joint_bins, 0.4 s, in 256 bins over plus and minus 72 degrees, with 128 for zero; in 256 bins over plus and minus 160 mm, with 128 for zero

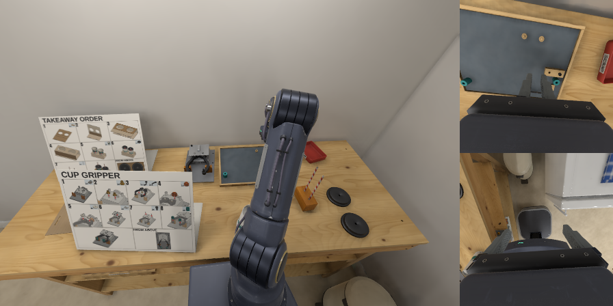R joints -39 18 -3 97 -16 78 41, 374 -50 254, 0 0 -100, 0 -100 0, 110. L joints 48 25 -27 75 6 63 17, 237 674 106, 0 0 -100, 100 1 0, 18. Torso joints 529. Base. Head 84 45. Camera -20 83 685, 7 70 -71, 99 -11 0

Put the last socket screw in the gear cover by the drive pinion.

128 128 128 128 128 128 128 255 119 137 130 125 126 124 138 42 128 128 128 128 128 128
